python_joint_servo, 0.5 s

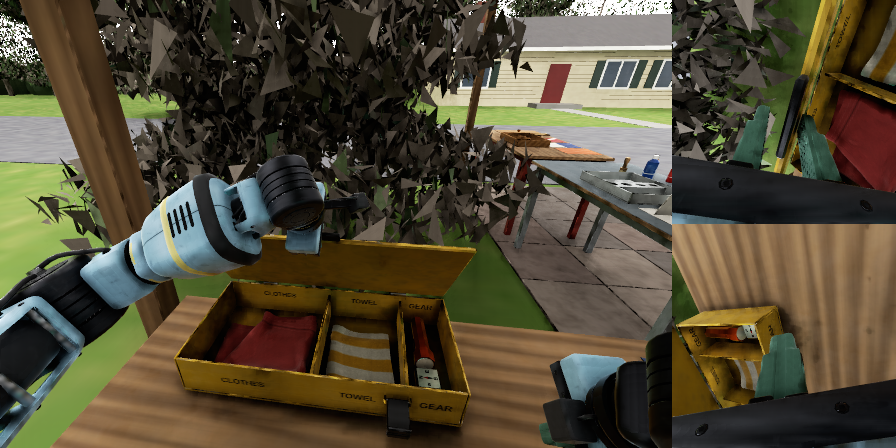R joints 96 39 -69 127 -116 97 -24, 452 -126 230, 41 11 -91, -87 -24 -42, 0. L joints 98 41 -59 106 41 -96 -27, 620 257 335, 71 18 -68, -66 -17 -73, 28. Torso joints 456. Base. Head 22 26. Camera 168 35 603, 83 34 -44, 38 -93 0
right.servo_j([1.674, 0.685, -1.205, 2.224, -2.020, 1.689, -0.419])
right.gripper.move(0.000)
left.servo_j([1.709, 0.718, -1.029, 1.846, 0.714, -1.684, -0.477])
left.gripper.move(0.028)
torso.move(0.456)
base.move(0.000, 0.000, 0.000)
head.move(0.385, 0.456)

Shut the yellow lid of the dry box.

left.servo_j([1.698, 0.741, -1.051, 1.922, 0.725, -1.711, -0.420])
